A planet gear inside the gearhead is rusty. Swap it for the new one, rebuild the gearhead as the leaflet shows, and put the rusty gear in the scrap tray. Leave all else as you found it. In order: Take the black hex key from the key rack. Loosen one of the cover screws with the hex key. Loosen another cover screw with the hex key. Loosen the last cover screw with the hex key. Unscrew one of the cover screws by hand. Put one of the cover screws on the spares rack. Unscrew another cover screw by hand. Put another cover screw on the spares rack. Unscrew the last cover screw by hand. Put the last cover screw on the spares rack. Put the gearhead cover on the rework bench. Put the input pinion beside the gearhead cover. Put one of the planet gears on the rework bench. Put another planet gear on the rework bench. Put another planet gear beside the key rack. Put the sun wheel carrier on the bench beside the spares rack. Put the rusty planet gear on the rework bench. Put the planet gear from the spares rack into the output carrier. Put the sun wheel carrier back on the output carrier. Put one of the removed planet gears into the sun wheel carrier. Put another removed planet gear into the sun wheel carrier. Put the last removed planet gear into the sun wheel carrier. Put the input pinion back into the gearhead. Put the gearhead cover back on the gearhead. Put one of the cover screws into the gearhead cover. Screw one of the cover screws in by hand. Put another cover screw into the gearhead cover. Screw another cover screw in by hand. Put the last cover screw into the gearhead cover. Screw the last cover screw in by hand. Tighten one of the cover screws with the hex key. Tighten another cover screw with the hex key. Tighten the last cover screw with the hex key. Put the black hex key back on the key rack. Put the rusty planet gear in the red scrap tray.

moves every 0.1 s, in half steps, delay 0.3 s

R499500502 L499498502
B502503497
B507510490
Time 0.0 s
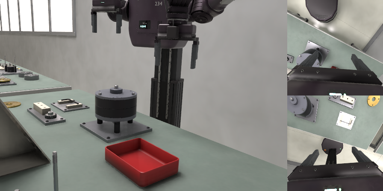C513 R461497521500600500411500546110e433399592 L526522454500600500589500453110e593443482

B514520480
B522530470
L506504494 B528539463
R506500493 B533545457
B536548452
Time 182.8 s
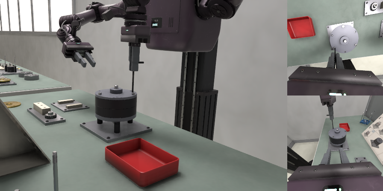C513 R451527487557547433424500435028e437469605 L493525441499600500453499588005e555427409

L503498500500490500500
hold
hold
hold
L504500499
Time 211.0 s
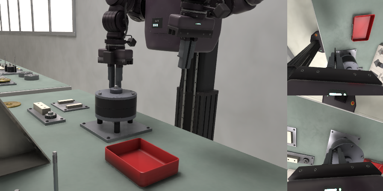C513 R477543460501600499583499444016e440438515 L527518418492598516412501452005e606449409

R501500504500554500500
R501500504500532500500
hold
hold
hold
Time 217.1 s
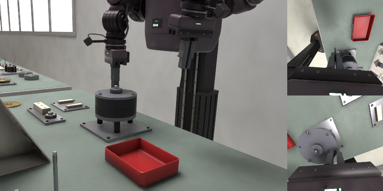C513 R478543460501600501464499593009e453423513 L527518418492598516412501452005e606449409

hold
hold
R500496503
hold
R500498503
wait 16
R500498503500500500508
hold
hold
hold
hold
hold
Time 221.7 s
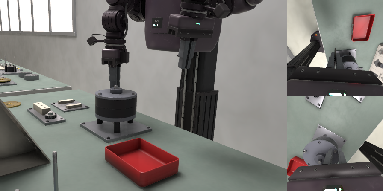C513 R478543460501600500533499595017e447428514 L527519418492598516412501452005e606449409

R500498503500560500500
R500498503500560500500
R500498503500560500500
R501500504500560500500
R500500503500560500500
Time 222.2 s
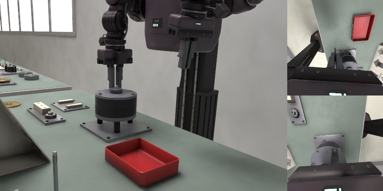C513 R478543460502600500579499561017e442434515 L527518418492598516412501452005e606449409

R501498502500560500500
R500498503498560501500
R501500502498560501500
R500500503500562500500
R500498503500562500500
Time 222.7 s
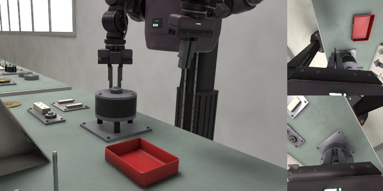C513 R477543460501600499600499507017e439439515 L527518418492598516412501452005e606449409

R500498503500560500500
R500498503500560500500
R500500503500560500500
R500500503500560500500
R501498502500560500500
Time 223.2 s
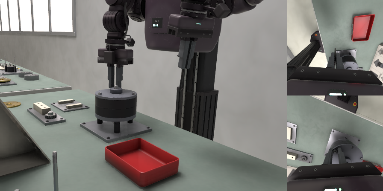C513 R477543460500600499587499451017e437443515 L527518418492598516412501452005e606449409

R500498503500560500500
R501500504500548500500
R501500504500524500500
R502498503500506500500
hold
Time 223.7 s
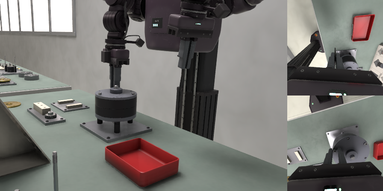C513 R477543460500600499546499411017e435448515 L527518418492598516412501452005e606449409

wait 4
R500500503500500500495
hold
R500498503500500500495
hold
R500498503500500500496
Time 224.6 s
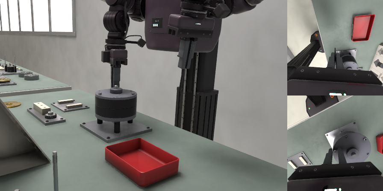C513 R477543460499600499536499407017e435449515 L527518418492598516412501452005e606449409

hold
hold
hold
R501500502500500500497
hold
hold
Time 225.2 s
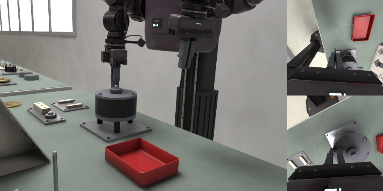C513 R477543460499600499536500407009e435449515 L527518418492598516412501452005e606449409

hold
hold
hold
R501498504
hold
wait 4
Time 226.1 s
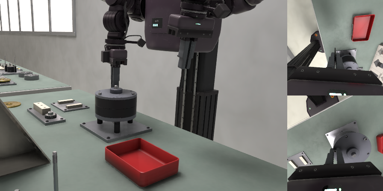C513 R477543460499600500536500407009e435449515 L527519418492598516412501452005e606449409

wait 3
R502498503500486500500
R501498502500454500500
R501498502499430498500
R501498502497422500500
R501498502498422501500
R502498503500422500500
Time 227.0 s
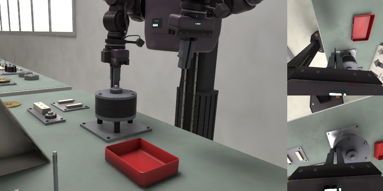C513 R477543460499600500551500414009e435448515 L527518418492598516412501452005e606449409

R502498503500422500500
R501498504500422500500
R501498504499422498500
R501498504499422498500
R501498504500422500500
